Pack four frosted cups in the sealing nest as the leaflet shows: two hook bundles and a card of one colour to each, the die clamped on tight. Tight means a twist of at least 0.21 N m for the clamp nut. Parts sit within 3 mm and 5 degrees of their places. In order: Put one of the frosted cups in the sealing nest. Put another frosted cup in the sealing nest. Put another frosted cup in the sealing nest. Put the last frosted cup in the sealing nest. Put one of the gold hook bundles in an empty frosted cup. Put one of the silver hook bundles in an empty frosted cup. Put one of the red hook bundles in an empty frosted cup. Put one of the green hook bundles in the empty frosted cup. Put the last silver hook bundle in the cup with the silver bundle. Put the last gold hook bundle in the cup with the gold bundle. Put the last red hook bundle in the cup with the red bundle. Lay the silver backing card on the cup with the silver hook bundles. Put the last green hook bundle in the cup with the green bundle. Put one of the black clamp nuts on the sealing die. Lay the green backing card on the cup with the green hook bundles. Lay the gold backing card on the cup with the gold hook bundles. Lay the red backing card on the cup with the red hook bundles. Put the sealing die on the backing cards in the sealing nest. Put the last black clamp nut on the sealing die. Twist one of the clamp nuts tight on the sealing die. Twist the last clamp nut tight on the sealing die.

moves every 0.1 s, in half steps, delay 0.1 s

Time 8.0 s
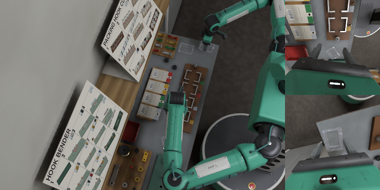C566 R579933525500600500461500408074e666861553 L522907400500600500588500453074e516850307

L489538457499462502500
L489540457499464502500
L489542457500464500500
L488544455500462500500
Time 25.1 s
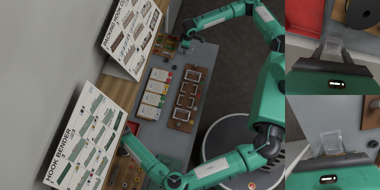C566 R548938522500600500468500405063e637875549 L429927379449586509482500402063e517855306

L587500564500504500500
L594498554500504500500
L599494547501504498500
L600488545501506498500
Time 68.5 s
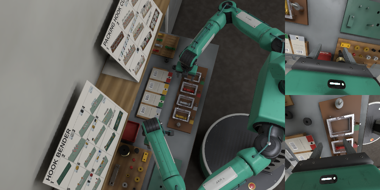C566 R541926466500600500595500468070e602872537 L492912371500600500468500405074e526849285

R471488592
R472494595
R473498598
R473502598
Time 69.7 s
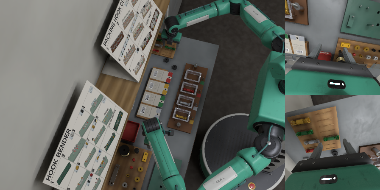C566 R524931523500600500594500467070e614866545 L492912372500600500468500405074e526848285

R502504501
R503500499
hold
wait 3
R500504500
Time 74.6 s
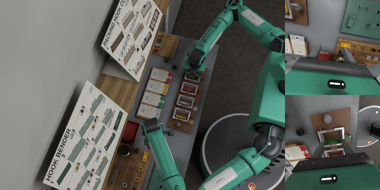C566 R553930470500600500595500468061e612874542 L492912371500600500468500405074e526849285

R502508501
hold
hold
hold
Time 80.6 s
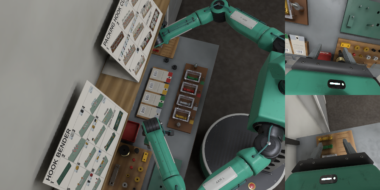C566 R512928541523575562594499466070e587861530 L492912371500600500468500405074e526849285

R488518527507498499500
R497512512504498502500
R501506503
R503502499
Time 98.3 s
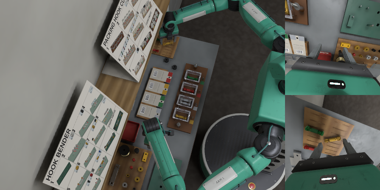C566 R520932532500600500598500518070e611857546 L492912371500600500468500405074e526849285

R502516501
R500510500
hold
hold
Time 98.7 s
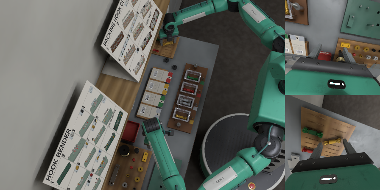C566 R520936532500600500599500517070e611859545 L492912372500600500468500405074e526849285

hold
R503498499500500500489
hold
hold
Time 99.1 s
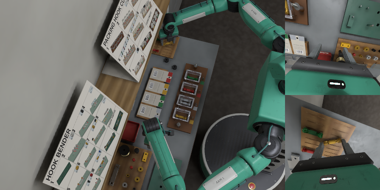C566 R520936532500600500599500517061e611859545 L492912371500600500468500405074e526849285

hold
R502498501500500500497
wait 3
R504486486
R505474469500502500500
R509466442500506500500
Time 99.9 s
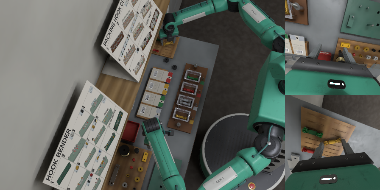C566 R521935531500600500599500517061e611859546 L492912372500600500468500405074e526849285

R511468417500508500500
R512472402500510500500e484494493
R510478397500510500500e475494488
R512482396500512500500e469496486
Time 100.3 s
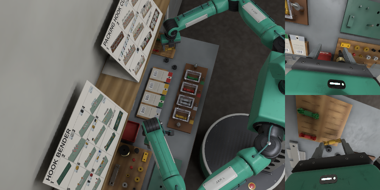C566 R523928515500600500599500511061e610857545 L492912371500600500468500405074e526848285

R512484396500514500500
R512484396498514499500
R513486394498514499500
R515490395500514500500
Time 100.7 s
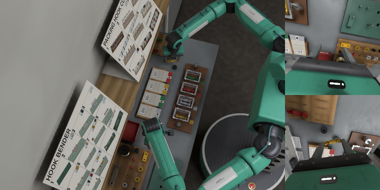C566 R525925492500600500600500501061e603857542 L492912371500600500468500405074e526849285

R513492394500514500500
R514492392498516499500e446508460
R514490392498516499500e445506457
R515492395500516500500e445510453
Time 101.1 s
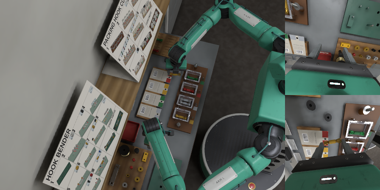C566 R528923469500600500599500489061e593859535 L492912371500600500468500405074e526849285

R515494395500514500500e444512448
R514498397500514500500
R514500397500512500500
R512504396498512499500
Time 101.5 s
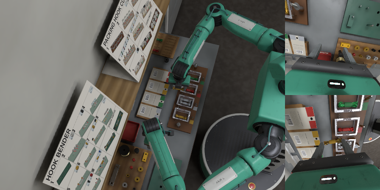C566 R531922446500600501598500478061e581861523 L492912371500600500468500405074e526849285

R511508399497510501500
R511512408499508502500
R511514424500508500500
R511514448
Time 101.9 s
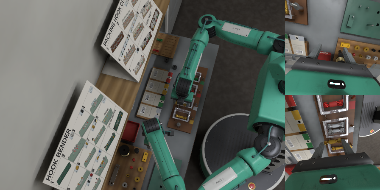C566 R533924424500600500596500470061e570866509 L492912371500600500468500405074e526849285

R507512470
R504510486
R503506497
R502502501499502502500
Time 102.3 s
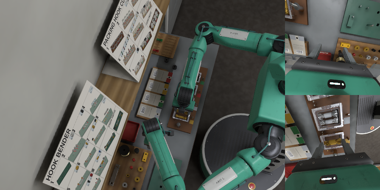C566 R534927415500600500595500469061e567869502 L492912371500600500468500405074e526849285

hold
hold
R504498502
hold
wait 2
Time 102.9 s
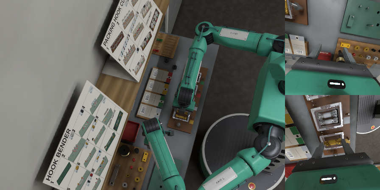C566 R534928415500600500595500468061e567869502 L492912371500600500468501405074e526849285

hold
hold
R501498503
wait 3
R504510502e499500497
R504522502
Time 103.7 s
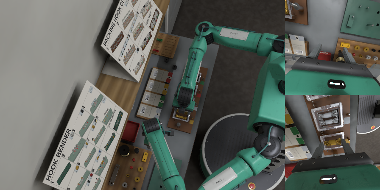C566 R534928415500600500595500468061e567869502 L492912371500600500468501405074e526849285

R502522501
R502516501
R504508502
hold
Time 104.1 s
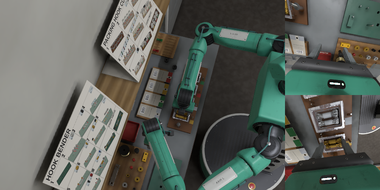C566 R534932416500600500595500468061e568871502 L492912371500600500468500405074e526849285

hold
R502498501
hold
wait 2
R502498501500500500509
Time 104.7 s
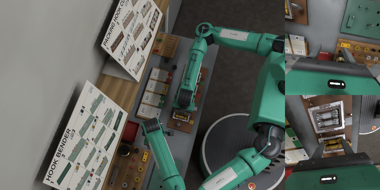C566 R534933416500600500595500468061e568871502 L492912371500600500468501405074e526849285

hold
hold
hold
hold
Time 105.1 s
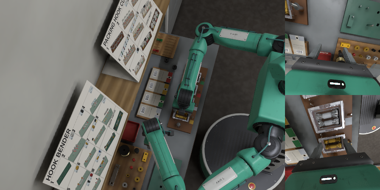C566 R534933416500600500595500468070e568871502 L492912371500600500468501405074e526849285

hold
R498488514503500499500
R491476533
R481472562508500497500
R473474584513500495500
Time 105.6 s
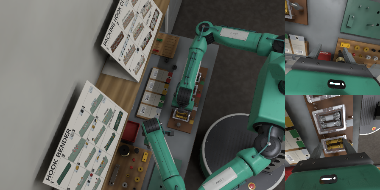C566 R533930419500600501595500468070e568869504 L492912371500600501468501405074e526849285

R469478598516500494500
R469482602519500493500
R468488604523500493500e504464520
R465492605525500494500
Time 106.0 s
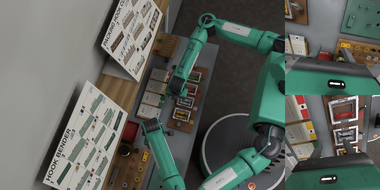C566 R526926439505599513595500468070e571862511 L492912371500600500468500405074e526849285

R465492607526500492500
R467492612526500492500
R467496610526500492500
R469496607526500490500
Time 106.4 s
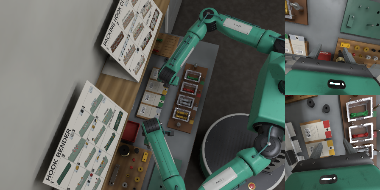C566 R518925462511594531595500468070e572856515 L492912371500600500468501405074e526849285

R468498604526500490500e491482491
R467502606527500493500e493482492
R467504606525500494500
R468506604523500493500
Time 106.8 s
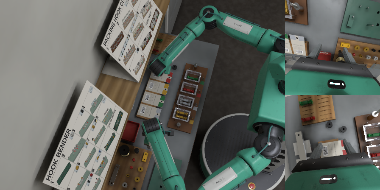C566 R510925486518586549594499467070e571852515 L492912371500600500468500405074e526849285

R467508601522500495500
R465512596520500494500
R468516584518500495500
R472518571512498497500
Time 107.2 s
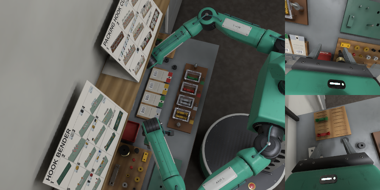C566 R502927508523576561594499466070e569853512 L492912371500600500468500405074e526849285

R481518551509498500500
R491516529
R500514511
R503506503
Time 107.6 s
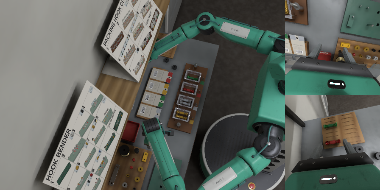C566 R498931520524571567594500467070e568856508 L492912371500600500468500405074e526849285

hold
hold
hold
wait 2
R505506502
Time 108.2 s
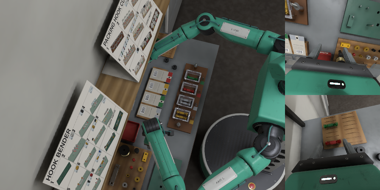C566 R498932520523571567594500467070e568857508 L492912371500600500468500405074e526849285

R506514505e497506492
R506520505
R504520502
hold
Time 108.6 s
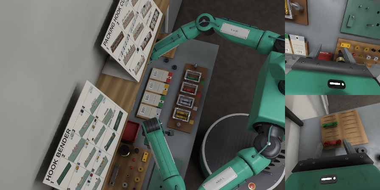C566 R498935521523571567594500467070e568858508 L492912371500600500468500405074e526849285

R502502501
hold
hold
R503500499500500500489
hold
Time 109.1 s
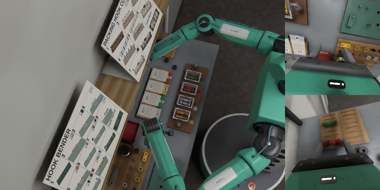C566 R498936521523571567594500467070e568859507 L492912371500600500468500405074e526849285

hold
R502498501
R502498501500500500497
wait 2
R514488493497500501500 L502498519
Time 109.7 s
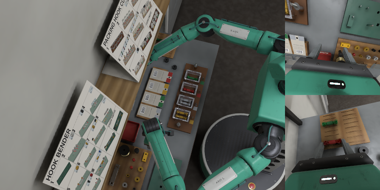C566 R498937521524571567594500467061e568859507 L492912371500600500468500405074e526849285

R527478484495500502500 L502500543
R548472467489500504500 L505506571
R565472448482500505500 L508516589
R571472436477500507500e542474557 L509526596
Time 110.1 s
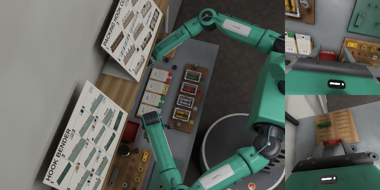C566 R504933517522574564594500467061e572856514 L492913380500600500468501405074e522850292

R571472427472500509500 L507534596
R568474419469500510500 L508540594
R568478414467502509500 L513544587
R564480413466502511500 L510546575
